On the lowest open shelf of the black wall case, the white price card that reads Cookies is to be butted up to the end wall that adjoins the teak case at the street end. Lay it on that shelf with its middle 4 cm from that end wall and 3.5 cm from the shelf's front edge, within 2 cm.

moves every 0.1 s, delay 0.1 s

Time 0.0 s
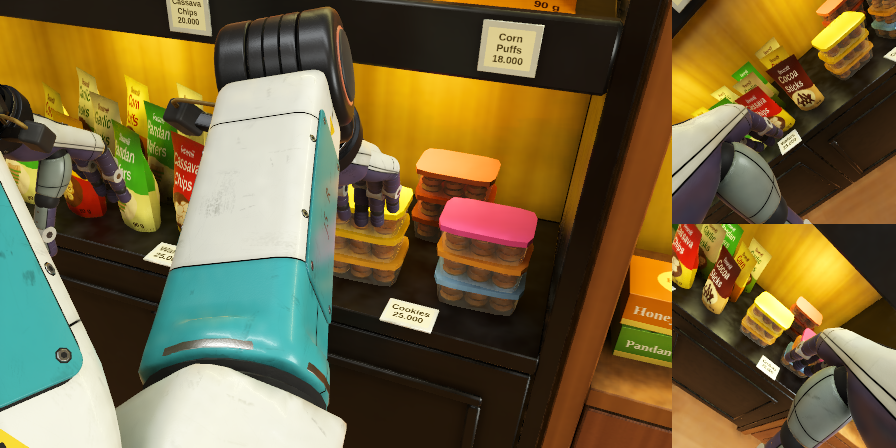C532 R501580366500600500537500593093t515490622i521603619m504605623r487605619l472601598e486549263 L435589392500600500463500407093t515510622i521397619m504395623r487394619l472398598e356579345

hold
R501503502500500499500
R502508504501501498500
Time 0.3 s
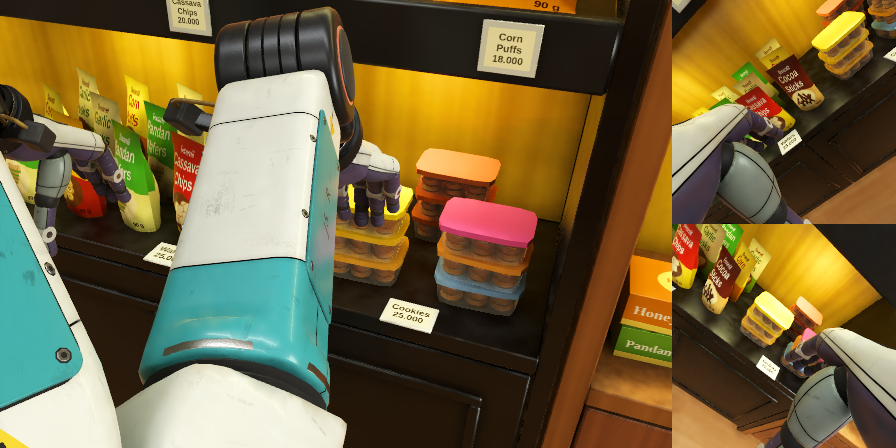C532 R501580366500600500537500593093t515490622i521603619m504605623r487605619l472601598e486549263 L435589392500600500463500407093t515510622i521397619m504395623r487394619l472398598e356579345

R505517509502503496500
R509527515503504494500
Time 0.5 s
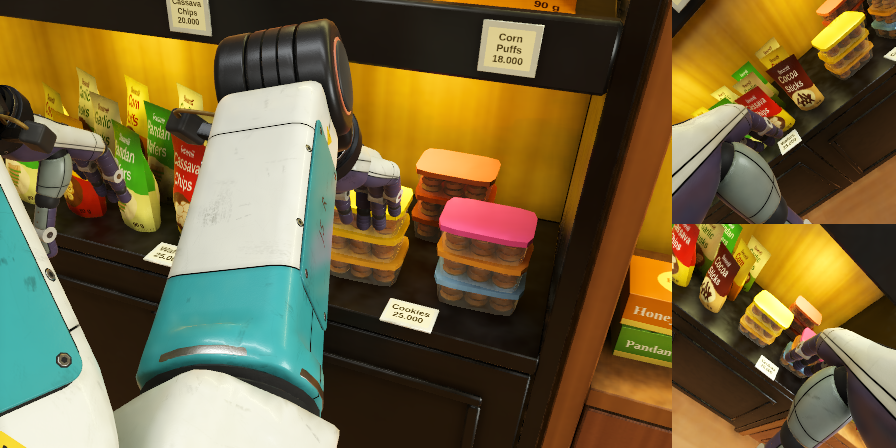C532 R502582367502600501539498592093t515490622i521603619m504605623r487605619l472601598e485549263 L435589392500600500463500407093t515510622i521397619m504395623r487394619l472399598e356579345

R511535520503505492500
R513540522504506490500
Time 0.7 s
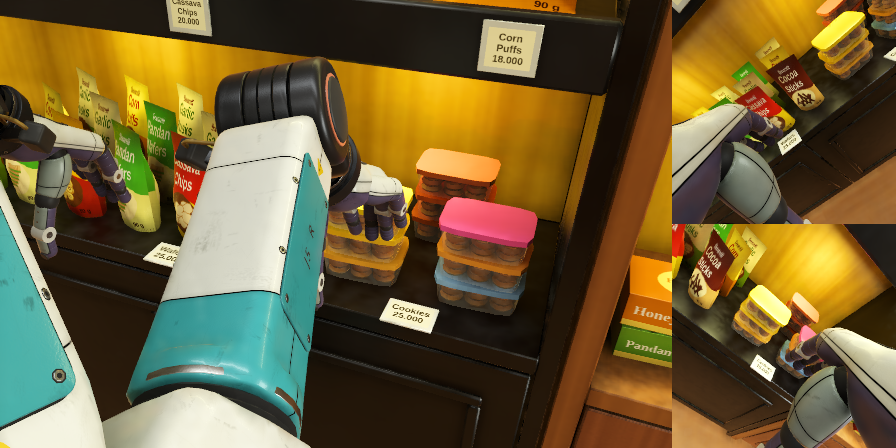C532 R505589371507600503541494591093t515490622i521603619m504605623r487605619l472602598e482553266 L435589392500600500463500407093t515510622i521397619m504395623r487394619l472399598e356579345

R514542524504506490500
R514542524504506490500
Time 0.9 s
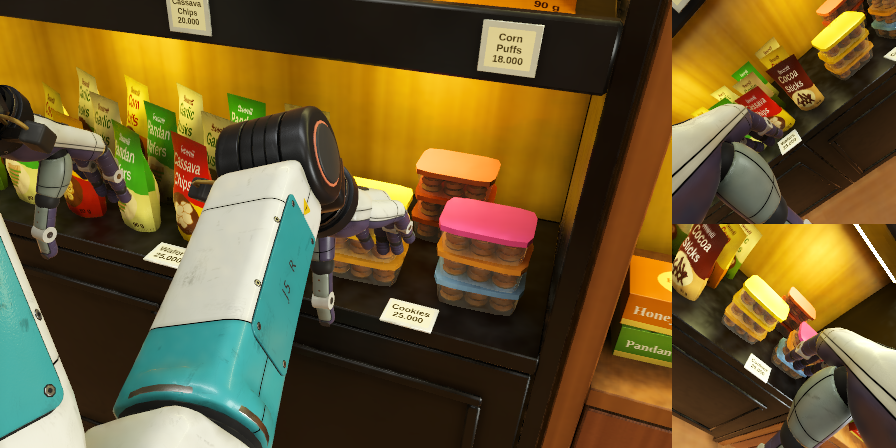C532 R508598376515599505545489589093t515490622i521603619m504605623r487605619l472602598e477559270 L435589392500600500463500407093t515510622i521397619m504395623r487394619l472399598e356579345

R514542525504506490500
R514542524503505492500
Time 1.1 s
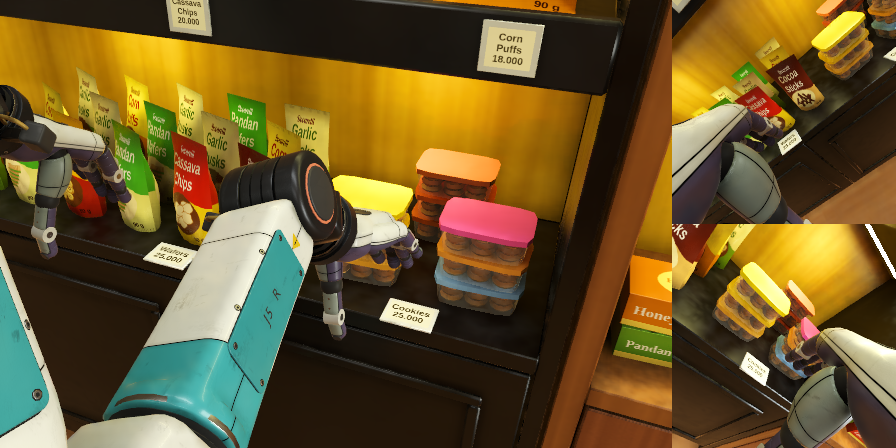C532 R511607382522597507548483586093t515490622i521603619m504605623r487605619l472602598e472565276 L435589392500600500463500407093t515510622i521397619m504395623r487394619l472398598e356579345

R514540523503504494500
R513537521503503495500
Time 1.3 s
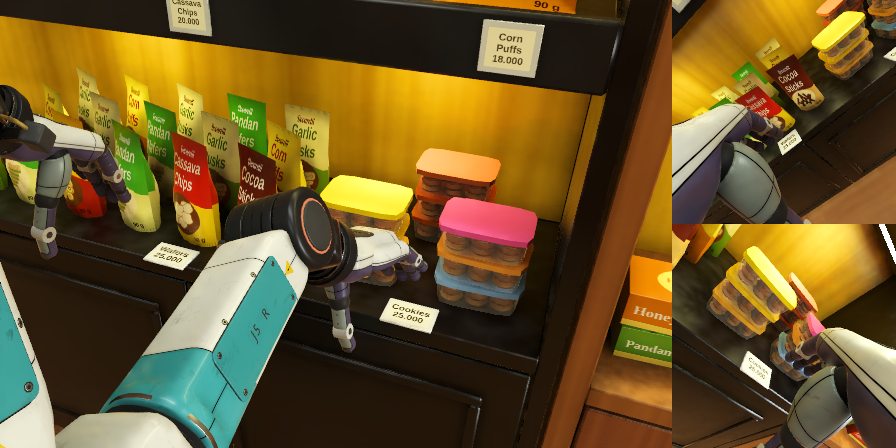C532 R514616387527596508550479584093t515490622i521603619m504605623r487605619l472602598e467570282 L435589392500600500463500407093t515510622i521397619m504395623r487394619l472398598e356579345

R509529517502502496500
R506519512501501497500
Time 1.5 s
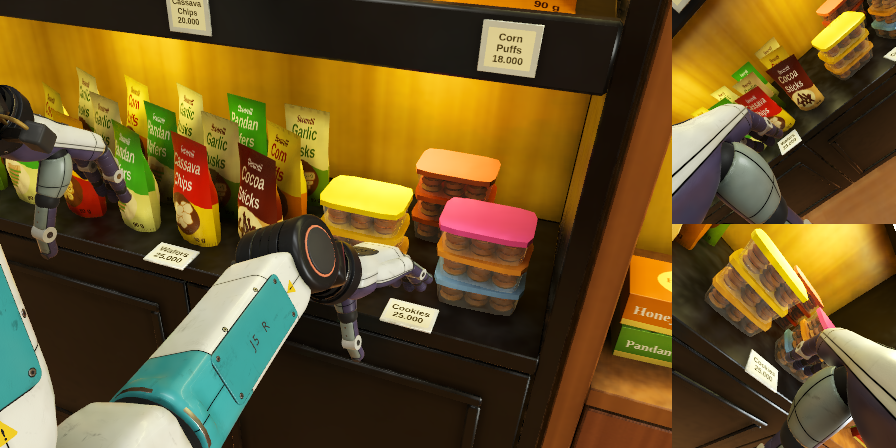C532 R517624392530595509551476583093t515490622i521603619m504605623r487605619l472602598e463573289 L435589392500600500463500407093t515510622i521397619m504395623r487394619l472399598e356579345

R503510506
hold
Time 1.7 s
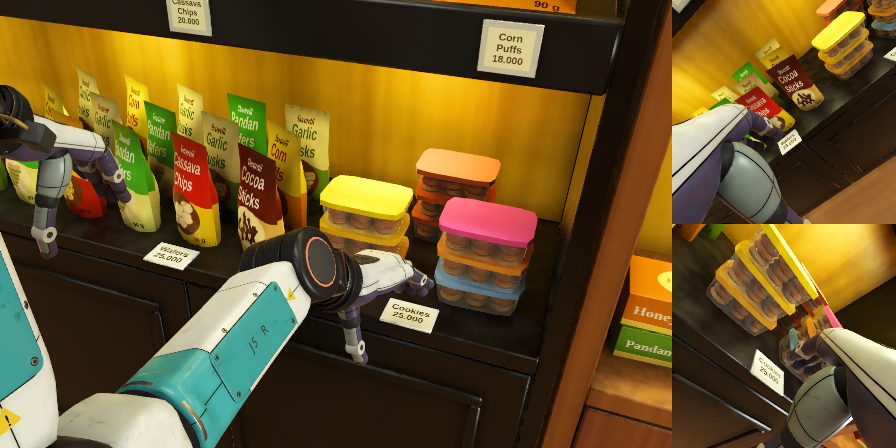C532 R518627394532594509551475582093t515490622i521603619m504605623r487605619l472602598e462574293 L435589392500600500463500407093t515510622i521397619m504395623r487394619l472399598e356579345

hold
R501499500500501500500
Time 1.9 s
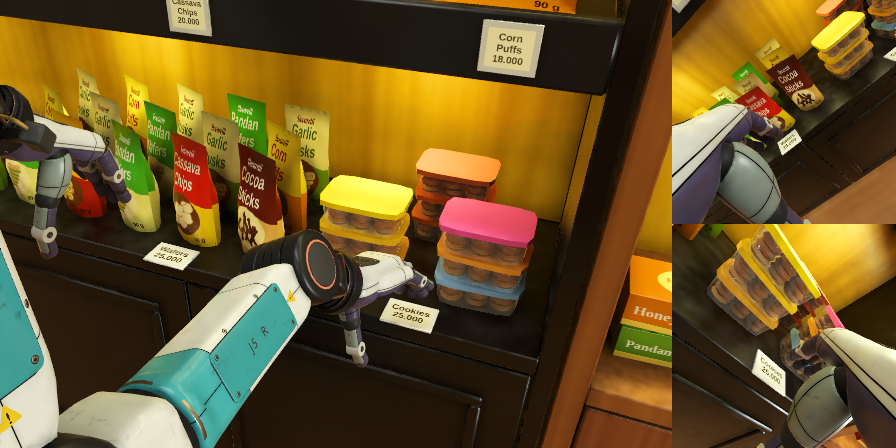C532 R518628394532594509551474582093t515490622i521603619m504605623r487605619l472602598e461575294 L435589392500600500463500407093t515510622i521397619m504395623r487394619l472399598e356579345

hold
R500501500
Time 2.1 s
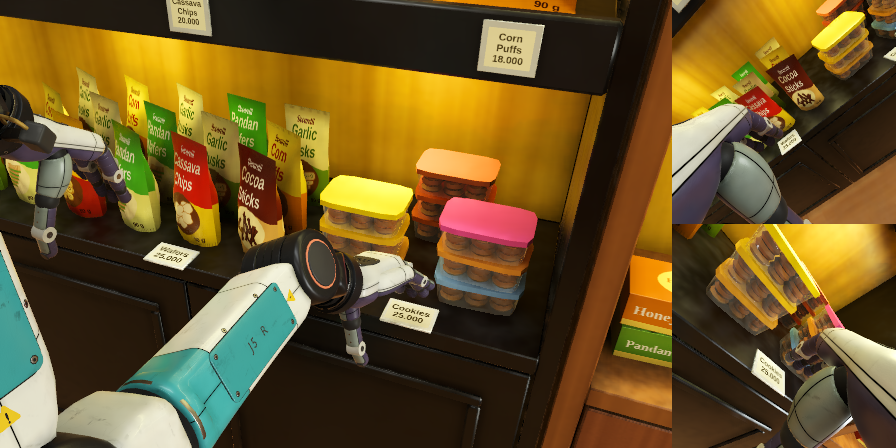C532 R518628394532594509551474582093t515490622i521603619m504605623r487605619l472602598e461575294 L435589392500600500463500407093t515510622i521397619m504395623r487394619l472398598e356579345

R500506501
R500512504
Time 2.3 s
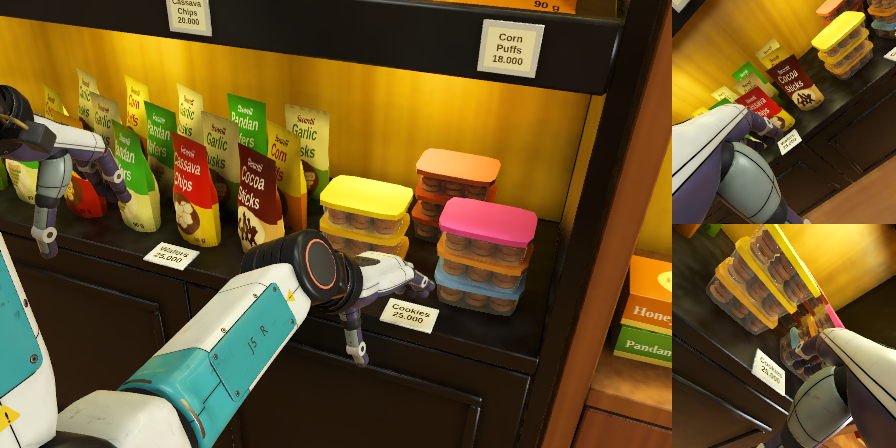C532 R518628394532594509551474582093t515490622i521603619m504605623r487605619l472602598e461575294 L435589392500600500463500407093t515510622i521397619m504395623r487394619l472398598e356579345

R500517505
R500520504
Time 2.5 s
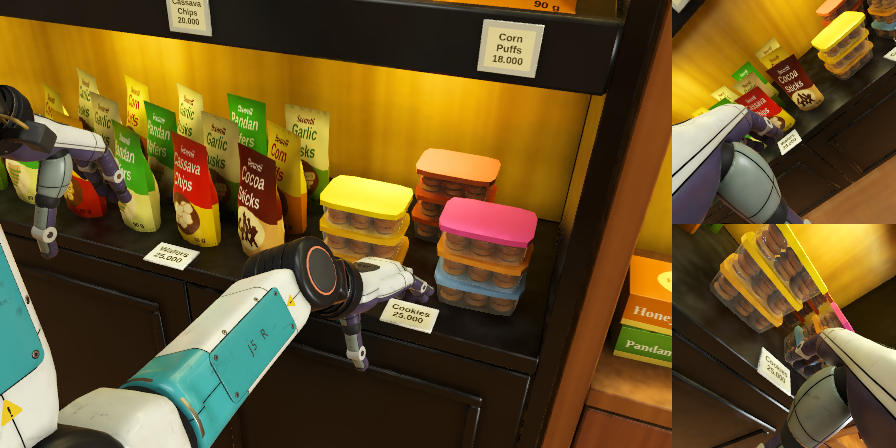C532 R518632396532594509552475582093t515490622i521603619m504605623r487605619l472602598e460575296 L436590392500600500463500407093t515510622i521397619m504395623r487394619l472398598e356579345

R501519502
R500515499
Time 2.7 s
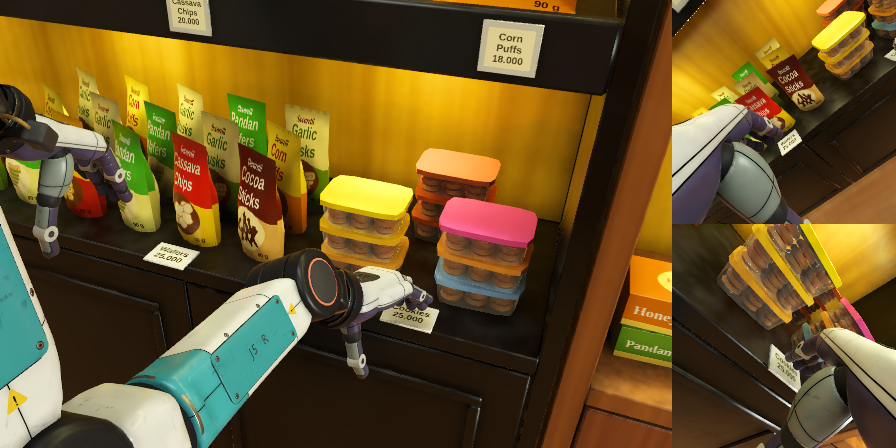C532 R518636397532594509551475582093t515490622i521603619m504605623r487605619l472602598e460576299 L435590392499600500463500407093t515510622i521397619m504395623r487394619l472398598e356579346

R504508497
R509504496500500500500
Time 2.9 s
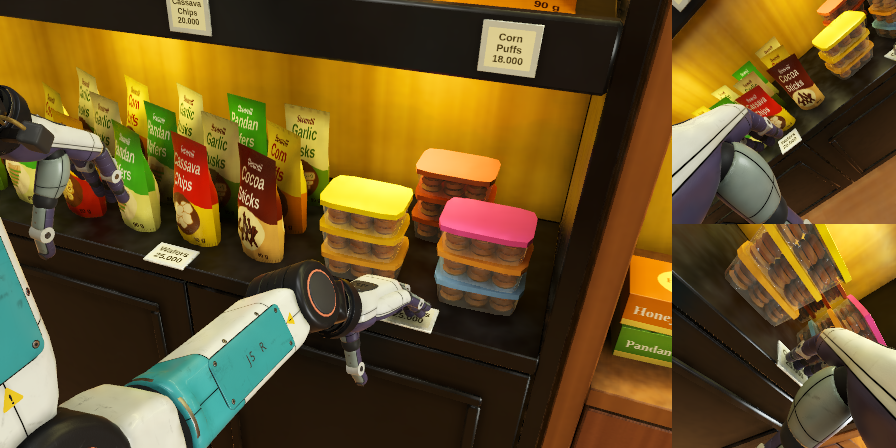C532 R518638397533594510551474582093t515490622i521604619m504606623r487605619l472602598e459576300 L435589392500600500463500407093t515510622i521397619m504395623r487394619l472398598e355579345

R519503493
R527502490i500498501
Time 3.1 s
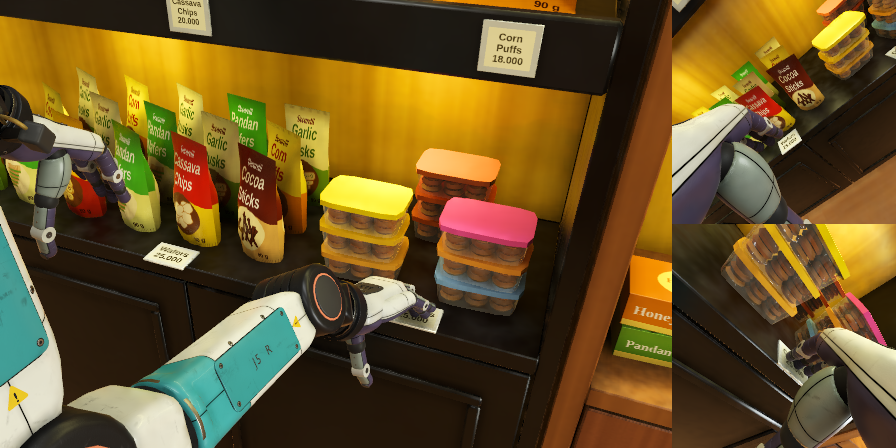C532 R521639396533594511551473582093t515490622i521605618m504607622r487605619l472602598e460576300 L435590392500600500463500407093t515510622i521397619m504395623r487394619l472398598e356579345

R533502487m500498501 L500499499
R536502488i500497501m500497501
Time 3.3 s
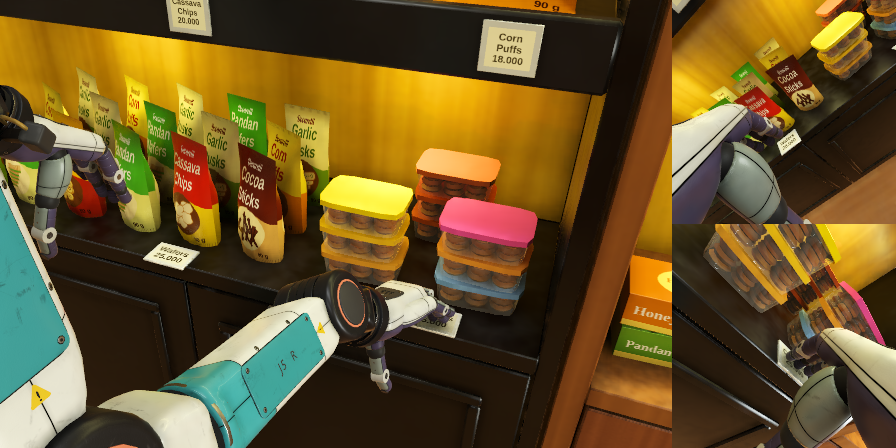C532 R527639394533594510551473582093t515490622i521605618m504607622r487605619l472602598e464575299 L436589392500600500462500407093t515510622i521397619m504395623r487394619l472399598e356579345

R535502491 L499500501
R532502492i500497501
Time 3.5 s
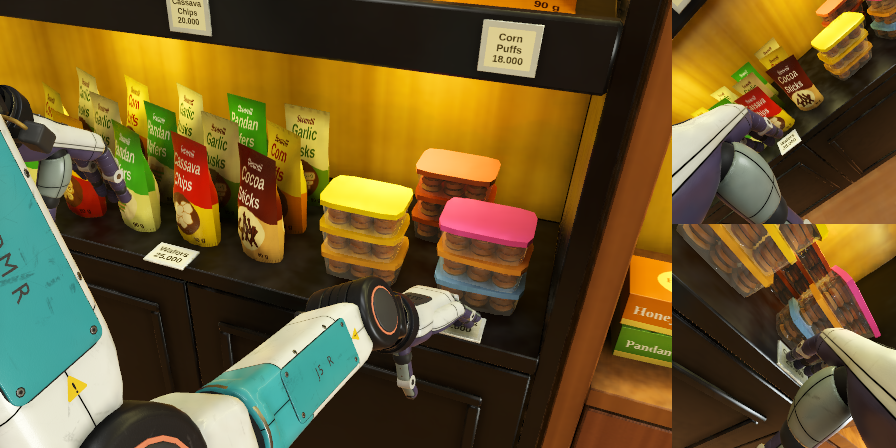C532 R535639392533594511551473582093t515490622i521605619m504606623r487605619l472602598e470573298 L435589392500600500463500407093t515510622i521397619m504395623r487394619l472398598e356579345

R529502493i500497501
R526502494i500497501m500497500
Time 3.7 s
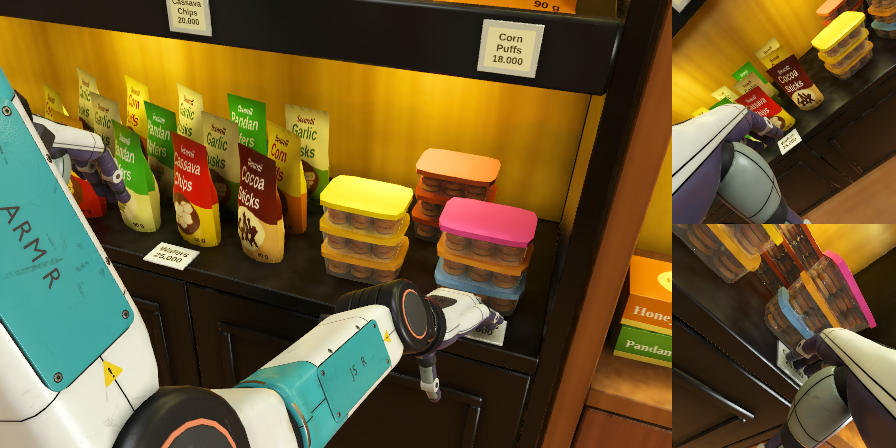C532 R542638390533594511551473582093t515490622i521604619m504606623r487605619l472602598e476572298 L435589392500600500463500407093t515510622i521397619m504395623r487394619l472398598e356579345

R519502496
R512502497i500497501
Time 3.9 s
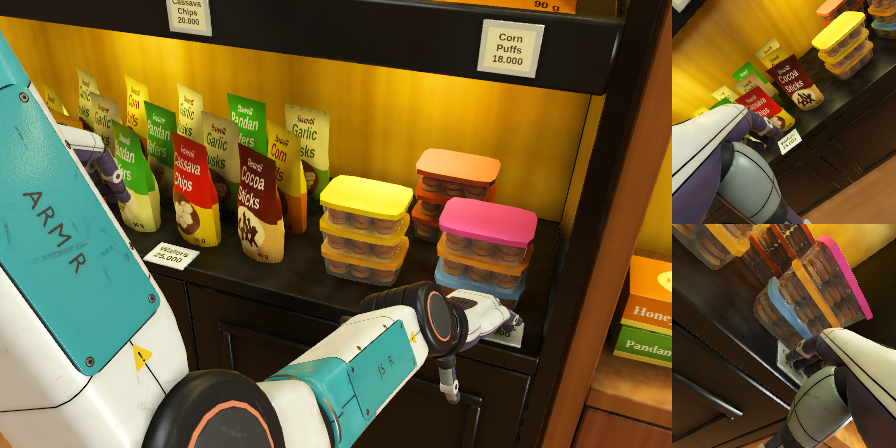C532 R547638390533594511551473582093t515490622i521604619m504605623r487605619l472602598e480570299 L435589392500600500463500407093t515510622i521397619m504395623r487394619l472398598e356579345

Rm500498501
R502503498
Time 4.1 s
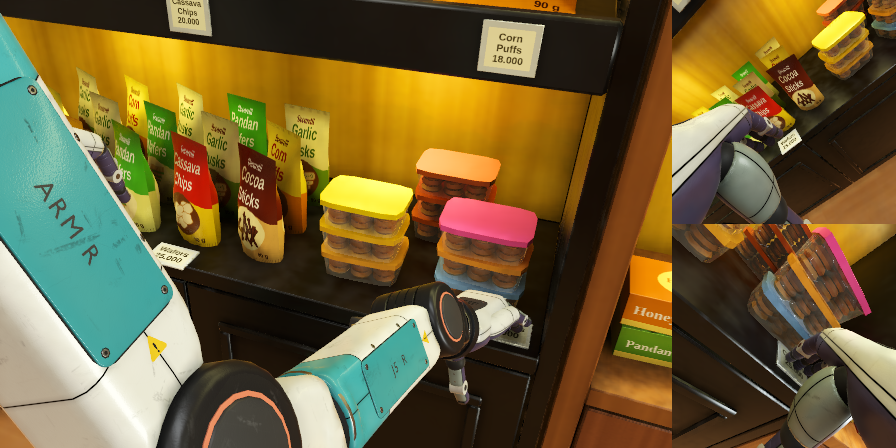C532 R549638390533594511551473582093t515490622i521604619m504605623r487605619l472602598e483569299 L435589392500600500463500407093t515510622i521397619m504395623r487394619l472398598e356579345

hold
hold
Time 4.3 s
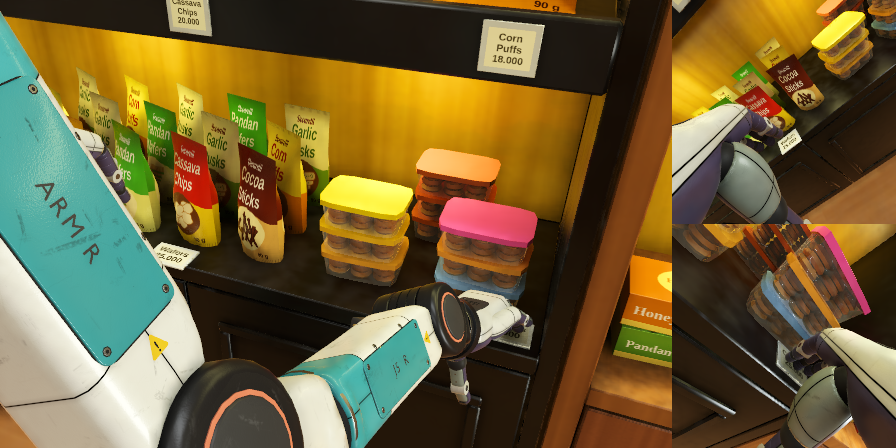C532 R549638390533594511551473582093t515490622i521604619m504605623r487605619l472602598e483569299 L435589392500600500463500407093t515510622i521397619m504395623r487394619l472398598e356579345

hold
R500499501
R501494502
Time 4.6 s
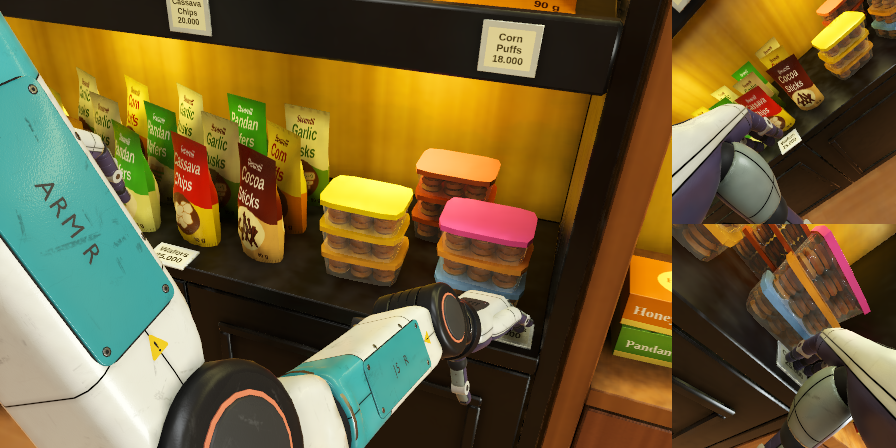C532 R549638390533594511551473582093t515490622i521604619m504605623r487605619l472602598e483569299 L435589392500600500463500407093t515510622i521397619m504395623r487394619l472398598e356579345

R500487502m500499500
R497480498i501500500m500501500e507493488
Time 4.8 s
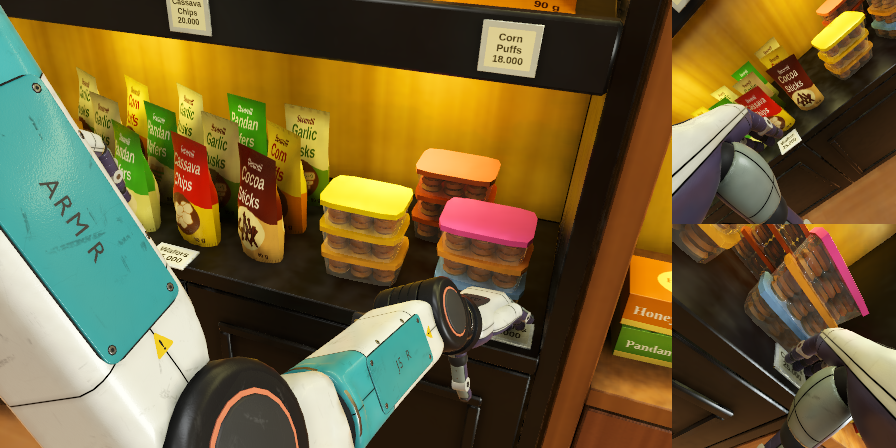C532 R549637390533594510551474582093t515490622i521602620m504603623r487605619l472602598e483569299 L435590392500600500463500407093t515510622i521397619m504395623r487394619l472398598e356579345

R491474491i500502499e504492477
R486471483m500502499
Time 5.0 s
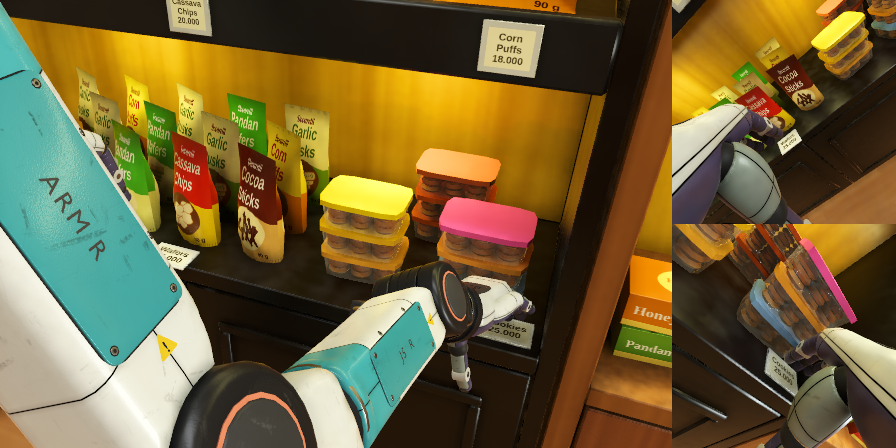C532 R548632389533594509551474582093t515490622i522602620m504604623r487605619l472602598e485567297 L435589392500600500463500407093t515510622i521397619m504395623r487394619l472399598e356578345

R480473475
R476476469
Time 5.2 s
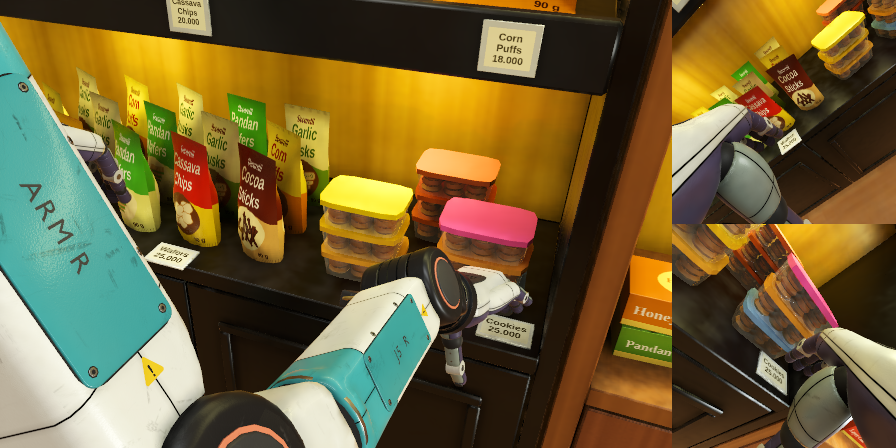C532 R545625385533594510551474582093t515490622i521603619m504605623r487605619l472602598e485566290 L435589392500600500463500407093t515510622i521397619m504395623r487394619l472398598e356579345

R474478466
R476480466
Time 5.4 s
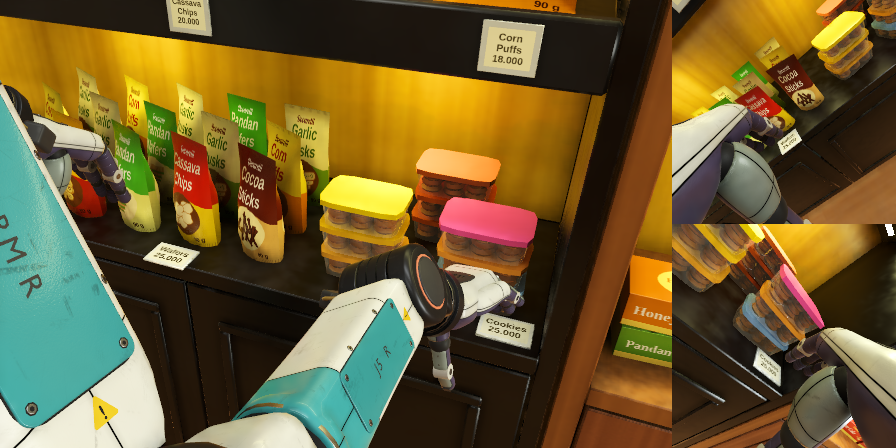C532 R539621378532594510551474582093t515490622i521603619m504605622r487605619l472602598e482563281 L435589392500600500463500407093t515510622i521397619m504395623r487394619l472399598e356579345

R481484472
R486489480
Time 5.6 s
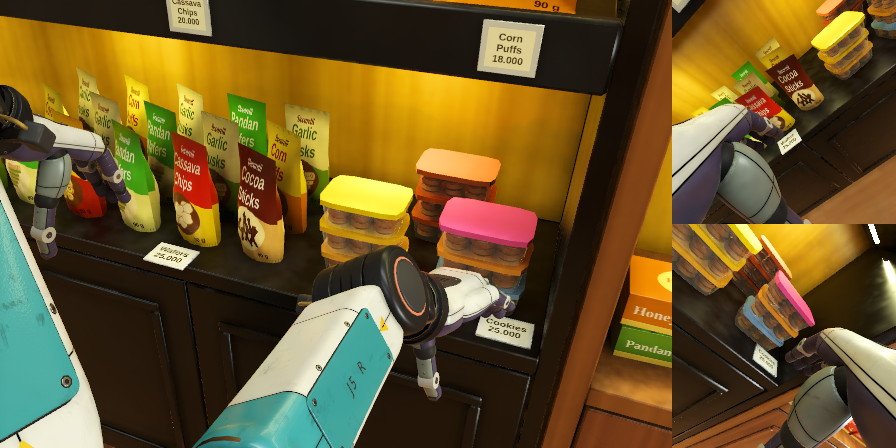C532 R534616371532594510551474582093t515490622i521603619m504605622r487605619l472602598e478561273 L435589392500600500463500407093t515510622i521397619m504395623r487394619l472399598e356579345

R493494490
R498498497
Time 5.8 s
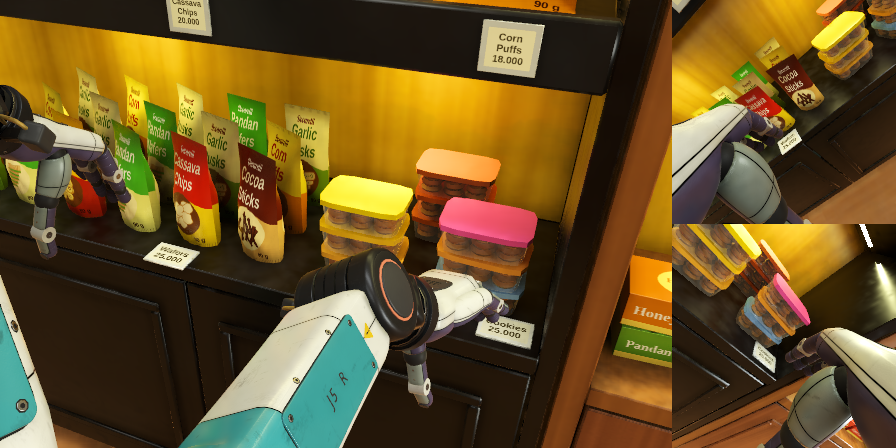C532 R532614367533594510551474582093t515490622i521603619m504605622r487605619l472602598e475558268 L435589392500600500463500407093t515510622i521397619m504395623r487394619l472398598e356579345

hold
hold
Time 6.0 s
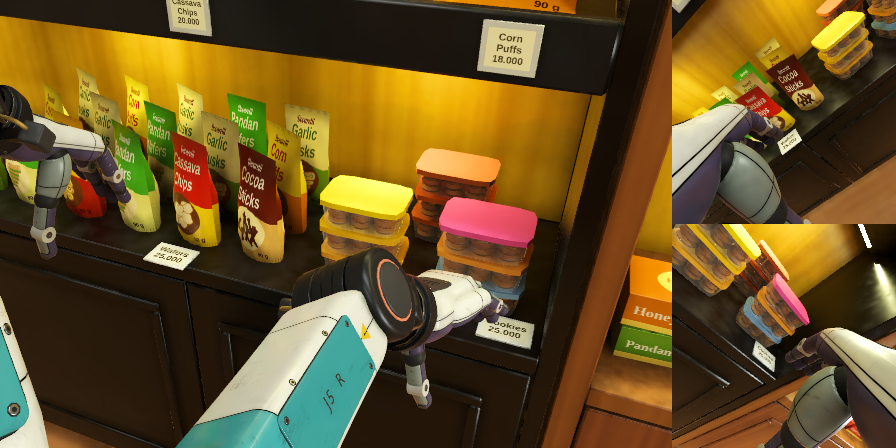C532 R532614367532594510551474582093t515490622i521603619m504605622r487605619l472602598e475558267 L435589392500600500463500407093t515510622i521397619m504395623r487394619l472399598e356579345

hold
hold
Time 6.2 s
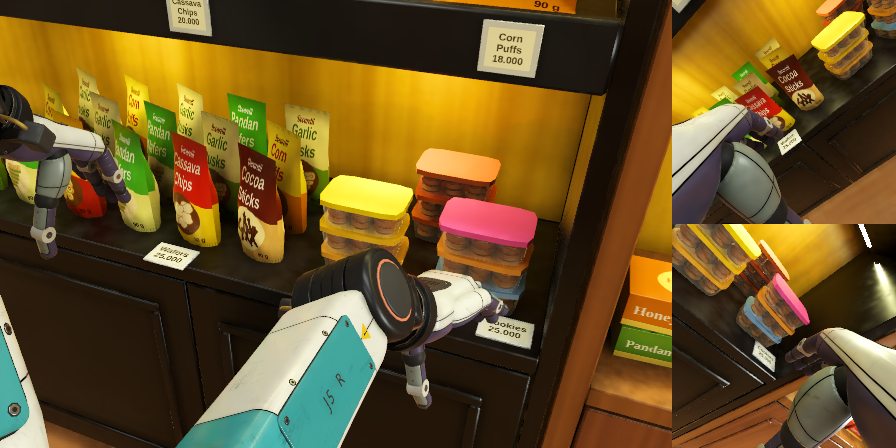C532 R532614367532594509551474582093t515490622i521603619m504605622r487605619l472602598e475558267 L435589392500600500463500407093t515510622i521397619m504395623r487394619l472398598e356579345

hold
hold
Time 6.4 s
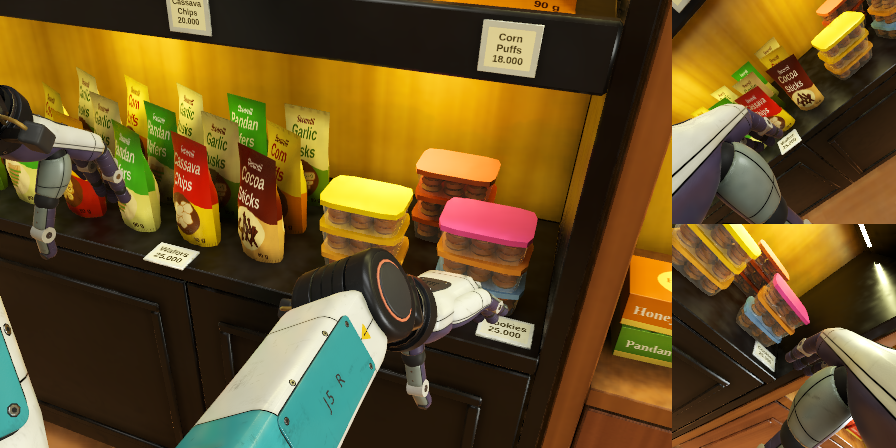C532 R532614367532594509551474582093t515490622i521603619m504605622r487605619l472602598e475558267 L435589392500600500463500407093t515510622i521397619m504395623r487394619l472398598e356579345

hold
hold
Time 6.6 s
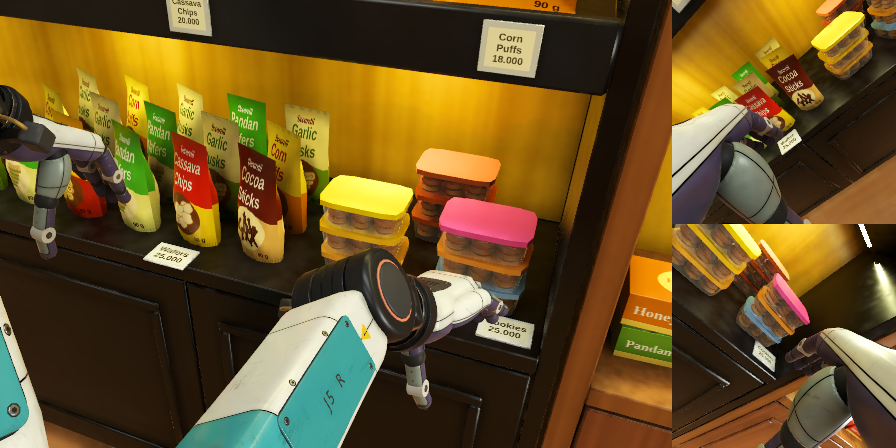C532 R532614367532594509551474582093t515490622i521603619m504605622r487605619l472602598e475558267 L435589392500600500463500407093t515510622i521397619m504395623r487394619l472399598e356579345

hold
hold
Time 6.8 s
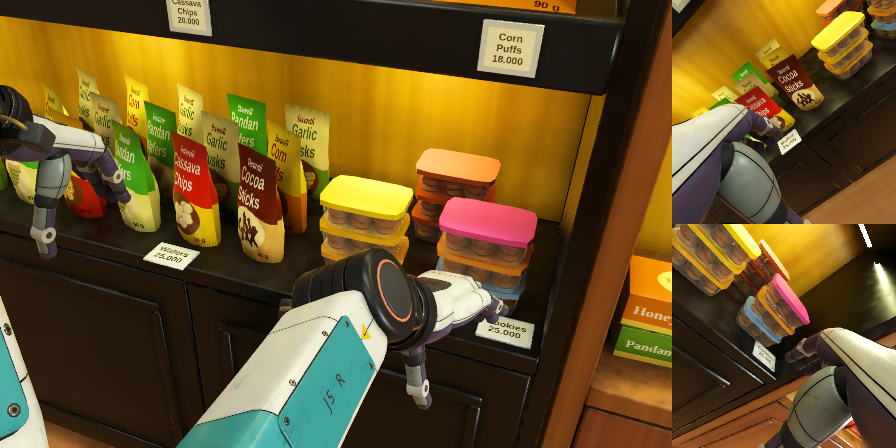C532 R532614367532594509551474582093t515490622i521603619m504605622r487605619l472602598e475558267 L435589392500600500463500407093t515510622i521397619m504395623r487394619l472398598e356579345

hold
hold
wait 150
done
